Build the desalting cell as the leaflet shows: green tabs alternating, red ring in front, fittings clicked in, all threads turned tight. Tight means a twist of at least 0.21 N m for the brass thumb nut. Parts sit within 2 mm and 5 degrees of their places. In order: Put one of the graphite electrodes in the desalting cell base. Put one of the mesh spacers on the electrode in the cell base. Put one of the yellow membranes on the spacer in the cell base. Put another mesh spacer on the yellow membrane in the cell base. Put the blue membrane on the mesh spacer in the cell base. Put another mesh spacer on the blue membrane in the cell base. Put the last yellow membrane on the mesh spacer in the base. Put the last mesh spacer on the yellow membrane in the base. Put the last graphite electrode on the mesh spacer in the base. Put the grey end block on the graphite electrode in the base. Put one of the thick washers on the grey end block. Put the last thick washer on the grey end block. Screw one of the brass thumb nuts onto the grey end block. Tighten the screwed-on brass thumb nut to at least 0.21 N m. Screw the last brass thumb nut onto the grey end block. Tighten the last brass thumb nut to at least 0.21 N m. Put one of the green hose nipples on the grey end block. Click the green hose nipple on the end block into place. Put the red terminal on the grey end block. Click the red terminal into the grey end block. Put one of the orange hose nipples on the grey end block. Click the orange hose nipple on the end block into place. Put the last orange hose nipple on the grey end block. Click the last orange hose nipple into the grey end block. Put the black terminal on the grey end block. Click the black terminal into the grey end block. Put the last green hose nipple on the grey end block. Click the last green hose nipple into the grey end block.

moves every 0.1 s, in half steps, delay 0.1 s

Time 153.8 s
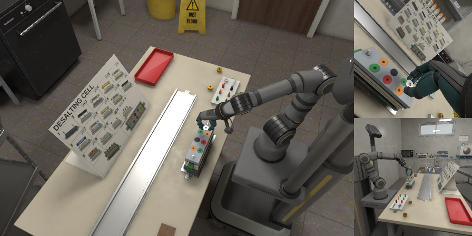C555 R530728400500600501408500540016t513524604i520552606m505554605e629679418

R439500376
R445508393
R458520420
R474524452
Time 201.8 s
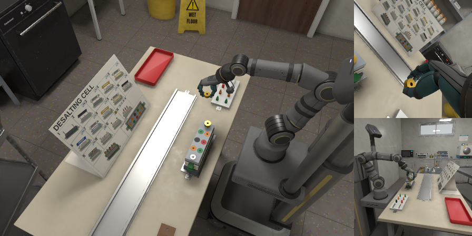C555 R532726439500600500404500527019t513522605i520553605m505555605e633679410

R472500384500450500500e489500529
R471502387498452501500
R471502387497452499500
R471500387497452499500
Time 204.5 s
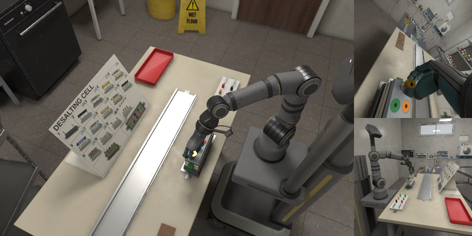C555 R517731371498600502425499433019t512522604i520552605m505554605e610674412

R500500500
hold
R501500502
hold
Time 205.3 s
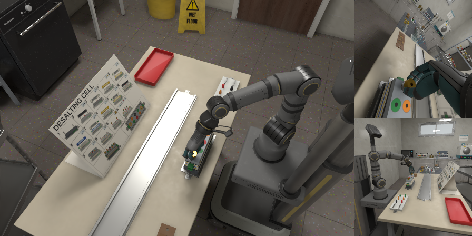C555 R517731371497600502425499433018t512522604i520552605m505554605e610674412

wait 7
R501500502
hold
hold
hold
R499502503
R499506503500506500500
R499506503500540500500
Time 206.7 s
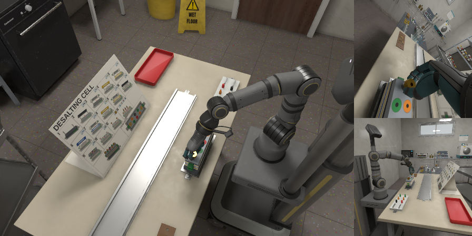C555 R517732371497600502425499433018t512522604i520552605m505554605e610674412

R498504504500576500500
R497502502500604500500
R497502502500616500500
R498502504500624500500
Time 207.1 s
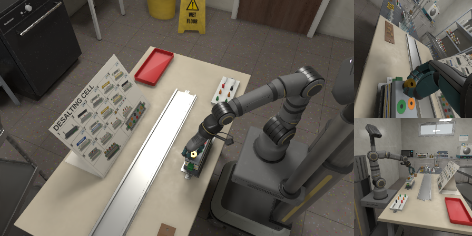C555 R517732371499600503407500463018t512522604i520552605m505555605e613674410

R496504505501630502500
R496502505502610503500
R498502504502570503500
hold
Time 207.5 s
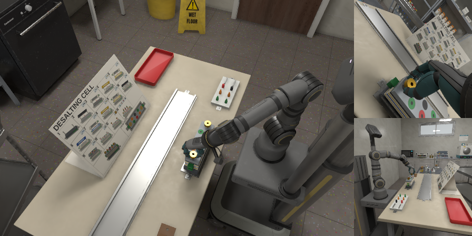C555 R516732371501600503406500534018t512522604i520552605m505555605e608674404

hold
hold
hold
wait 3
R501500506496500500500t500508498i500497499m500495498
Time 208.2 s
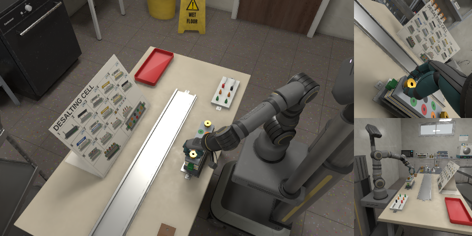C555 R516732371500600504411499546018t512522604i520552605m505555605e606674403

R501498509493500500500t499500500i500499500m500499500
R494498513t500499500i500501500m500501500
R486498513496500500500t500499500i500502500m500502500
R478500506498496501500t500499500i500503500m500503500
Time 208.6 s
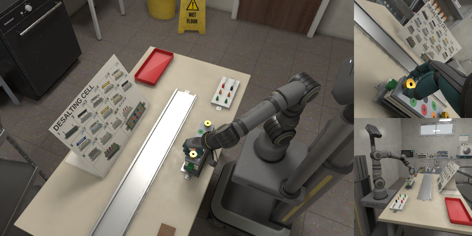C555 R516732372500600501411500546022t513519605i520553605m505555605e607674403

R475500496500490500500t499500499i500503500m500504500
R471500494500486500500t499500499i500508500m500506500
R468500498500486500500t501503499
R466500506498486501500t502506499
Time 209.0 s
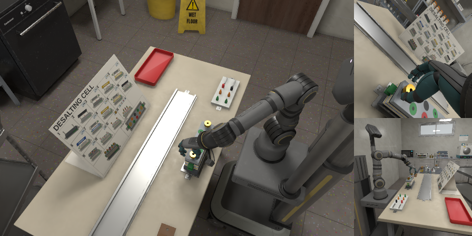C555 R513732371500600500409500542035t511510604i520557605m505559605e604674403

R470500515500486500500t501509500m501501500
R477500525500484500500t499511500
R488500530500484500500t497512499
R499500531500484500500t493511499
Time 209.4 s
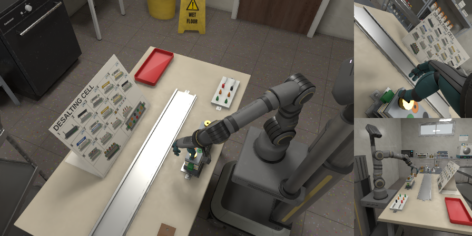C555 R508732372500600500406500534039t519510605i520562605m505562605e602674403

R510502529500484500500
R521502520500484500500t489500500
R527502510500484500500t491495501
R530502499500484500500t493492501
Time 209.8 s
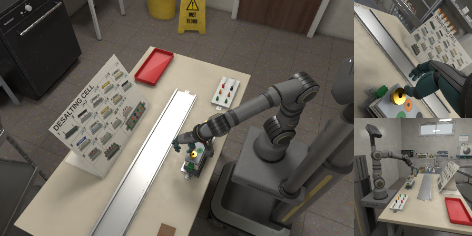C555 R509732376500600500403500524024t512526603i520562605m506562605e606674404

R528502488500484500500t496490501
R523502480500486500500t500489501
R513500474500486500500t503490501
R502500471500486500500t505493501
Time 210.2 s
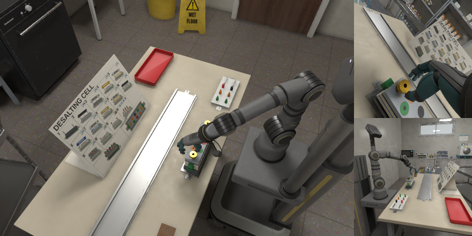C555 R514732374500600500401500515033t506516604i520562605m506562605e611674405

R490498471499484498500t507496501
R481500476500484500500t506500501
R473500486500486500500t506503501
R469500495498486501500t505506500
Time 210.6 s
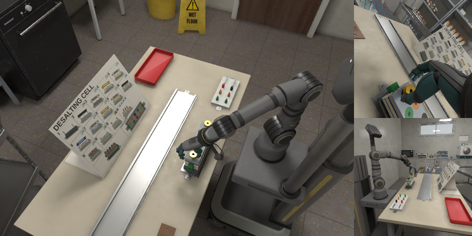C555 R513732370500600501400500507042t510508604i520562605m506562605e609674405

R469500507498486501500t504509500
R474500515498486501500t501511499
R479500524500486500500t498512499
R489500529500486500500t495510499
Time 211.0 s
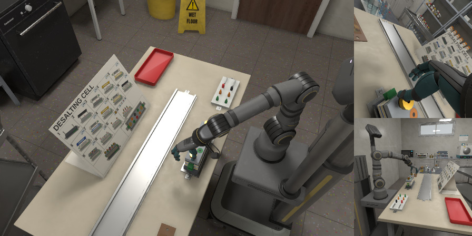C555 R508732369500600500400500498038t520511605i520562605m506562605e606674404

R500500532500484500500t493507500
R514502529500484500500t491502500
R524502521500484500500t489496501
R529504511500484500500t490491501
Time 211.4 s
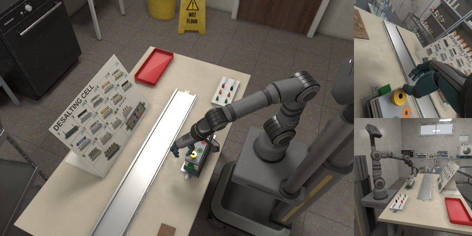C555 R508732373500600500401500489022t517527603i520562605m506562605e607674405

R531504501499484498500t493487502
R529502490499484498500t497485502
R524502481500486500500t501486501
R515500475500486500500t504489501
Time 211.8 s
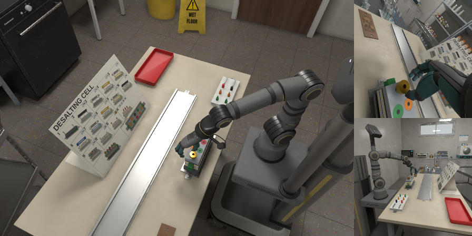C555 R513732373500600500402500480032t505517604i520562605m506562605e611674407

R505500469500486500500t507493501
R491500473500486500500t506498500
R482500478500486500500t506501500
R476500486500486500500t504504500
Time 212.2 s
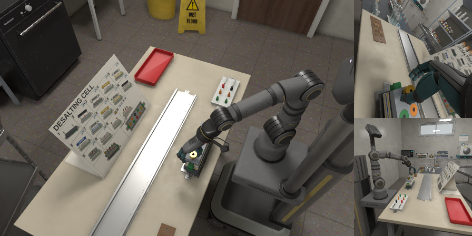C555 R513732368500600500404500471042t511507605i520562605m506562605e611674407

R472500496500486500500t503507500
R471500506500484500500t501510500
R474500515500484500500t498512500
R481500523498484501500t494512499
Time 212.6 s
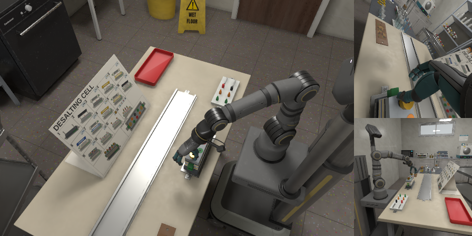C555 R510732366500600500407500463042t521508605i520562605m506562605e606674405

R490500531498486501500t490511499
R503502533500484500500t488505499
R515502530500484500500t488498500
R524504521500484500500t490493501
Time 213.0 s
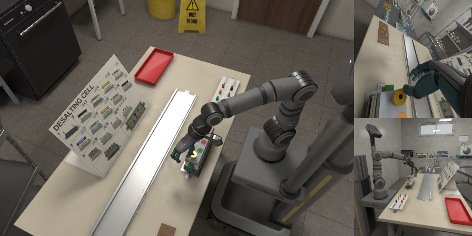C555 R508732370500600500411500455023t515526602i520562605m506562605e605674406

R530504512499484498500t493489502
R532502500499484498500t497487502
R530502492499486498500t501487502
R522500482500486500500t504489502
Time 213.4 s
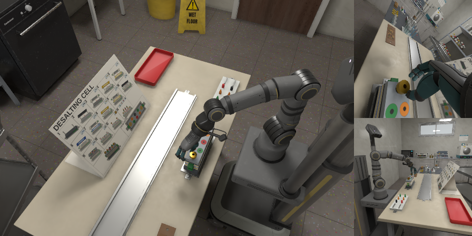C555 R513732372500600500415500447031t504518603i520562605m506562605e608674407

R515500475500486500500t507493501
R503500470500486500500t509497501
R493500472500486500500t507501500
R484500477500484500500t506505500
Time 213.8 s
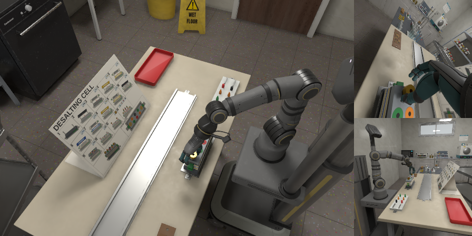C555 R515733367500600500420500440043t510506605i520562605m506562605e609674407

R477500484500484500500t504508500
R474500495500486500500t502511500
R471500506500486500500t499513500
R475500517498486501500t495513499
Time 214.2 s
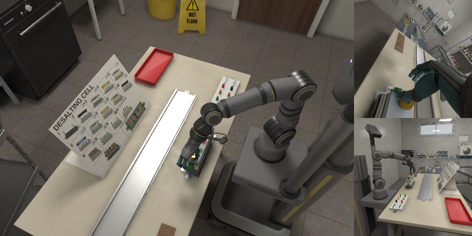C555 R512733364500600500425500434043t519507605i520562605m506562605e604674406

R480500526498484501500t493510499
R493502532500484500500t489504499
R503502533500484500500t489498500
R515502530500486500500t489492501
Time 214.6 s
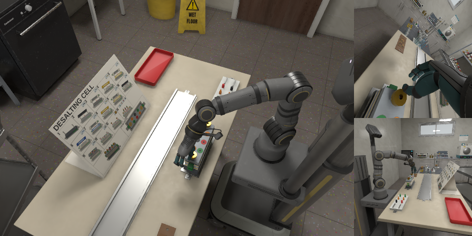C555 R509732367500600500432500427022t517527602i520562605m506562605e601674405

R526502524500484500500t492488502
R531502514500484500500t496485502
R533502504499486498500t500485502
R527500507499486498500t504488501
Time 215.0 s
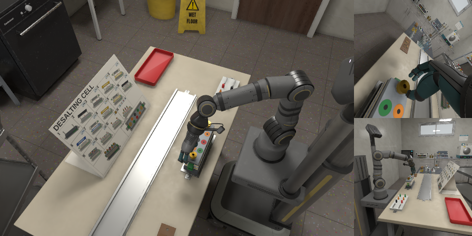C555 R512733370500600500438500421028t505521603i520562605m506562605e603674406

R523500512500486500500t507492501
R513500514500490500500t506499501
Rt504505500
hold
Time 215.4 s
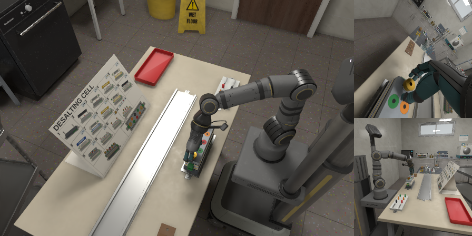C555 R517733371500600500445500417040t511510605i520562605m506562605e605674407

Rt501505500
hold
hold
R495500496
R491500489
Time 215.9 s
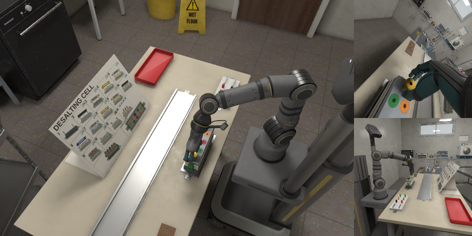C555 R517733372500600500445500416034t512515605i520562605m506562605e605674407

R496500481500494500500
R506500478500490500500
R508500474500486500500t501503500
R506500471500484500500t502506499
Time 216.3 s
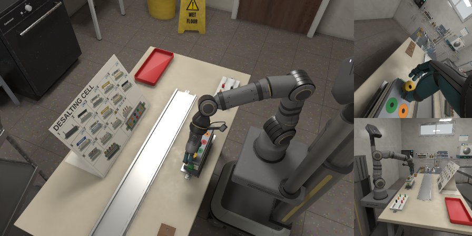C555 R516733369500600500447500415038t511511605i520562605m506562605e604674406

R497500472500484500500t502508499
R489500474498484501500t501510499
R482500481498484501500t499511499
R477500488498482501500t497511499
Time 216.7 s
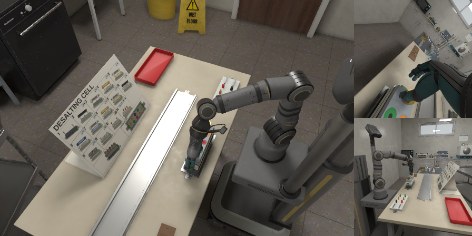C555 R517733365500600500454501411039t515510605i520562605m506562605e601674405

R474500499500482500500t495509499
R476500510500482500500t493505499
R481500518500484500500t492500500
R485500525498484501500t493496500
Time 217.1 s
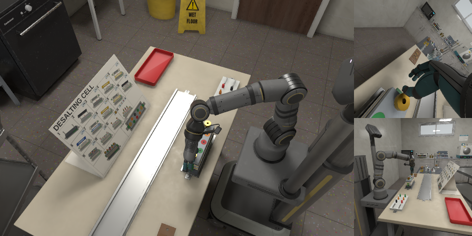C555 R513733363500600500465500406025t516524603i520562605m506562605e596675403

R485500534500484500500t494493501
R487502540500484500500t496491501
R500502539500484500500t498490502
R517500534500484500500t502494501
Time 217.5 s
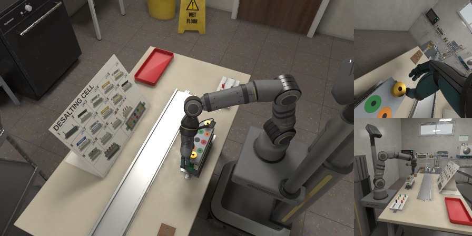C555 R511733367500600500474500404028t509521604i520562605m506562605e592676403

R532498523500484500500t504498500
R538498513500484500500t504500500
R529500506
hold
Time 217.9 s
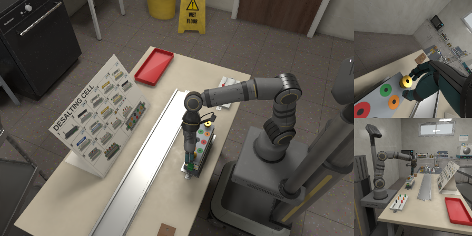C555 R515733372500600500483500401033t512516604i520562605m506562605e593675404

hold
hold
Rt500503500i500497500m500497500
R498500501t500505500i500495500m500495500
hold
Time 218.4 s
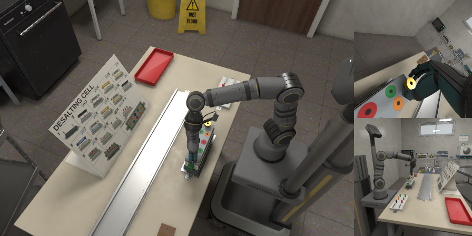C555 R517733372500600500485500401030t513517604i520561605m506561605e595675404

Rt500504500i500495500m500495500
Rt500504500i500495500m500495500
Rt500499500i500495500m500495500
Rt500504499i499498499m500498499
R499500503500506500500t501514496i498495498m499494497
R500500504500542500500t502523493i498491497m499491496
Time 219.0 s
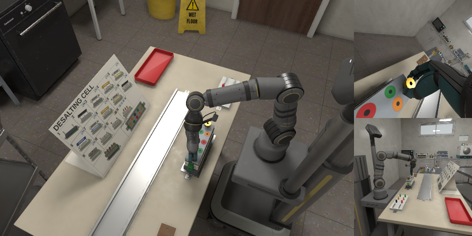C555 R517733372500600500485500401022t513520605i521555606m506556606e595675404

R499500503500582500500t502524492i498489497m499490496
R501500502500612500500i498488497m500489496
R501500502498622501500i498487496
R499498503498624501500
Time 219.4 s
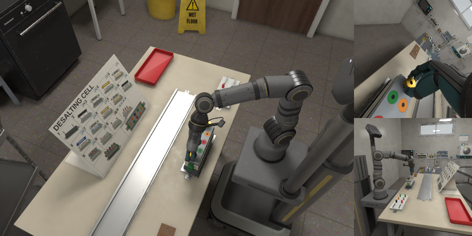C555 R517733372501600501449501414019t512523604i520556605m505555605e604674406

R499498503498622501500t504522492
R499498503501622502500
R498500501501622502500
R498500501501624502500
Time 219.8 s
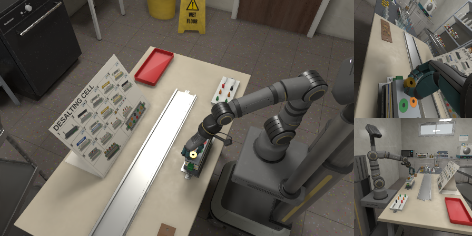C555 R517733372501600499404501470019t511524604i520556605m506555605e615674406

R499500503501624502500
R498498504501616502500
R498498504501606502500t506522492
R498498504501596502500
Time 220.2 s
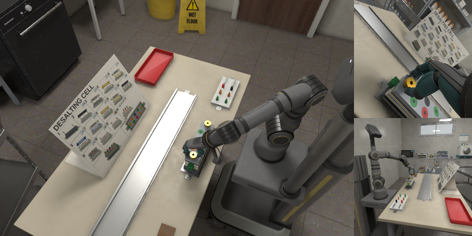C555 R517733372500600499409501541019t511524604i520555605m506555605e610674401

R498498504500592500500
R499498503502590499500
R500498504502588499500
R500498504502566499500
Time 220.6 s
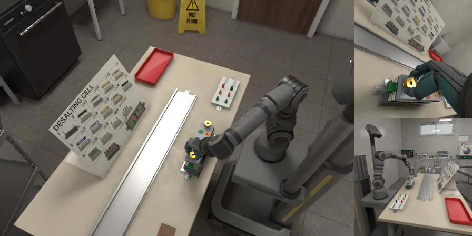C555 R517733372499600499439500579019t511523604i520555605m506555605e594675401

R500498504502538499500t507523491
hold
hold
Rt509523491m499489495
